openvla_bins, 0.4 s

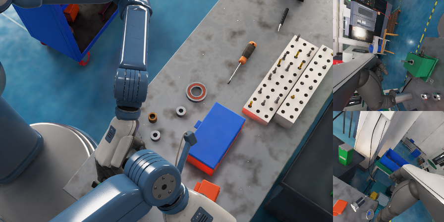R 94 264 914, 3 39 92, 81 53 -25, 136, tips 21 -15 175, 30 148 177, 6 149 178, -18 150 173, -40 147 146. L -97 182 1125, 40 73 55, 77 -60 23, 37, tips 21 -26 166, 21 -107 167, 9 -62 106, -14 -57 94, -30 -55 85. Camera 1370, -3 -39 -92

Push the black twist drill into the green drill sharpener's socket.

done
